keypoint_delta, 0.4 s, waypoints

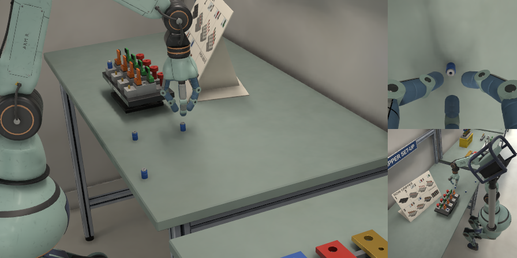R -69 657 1509, -1 100 0, 91 0 -41, 25, tips 0 -20 147, 18 10 147, -18 10 146. Base. Camera 724, -3 43 90, 100 6 0

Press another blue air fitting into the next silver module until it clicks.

R498527499505501498496501502t500500500i500499500m500500500 B500500500
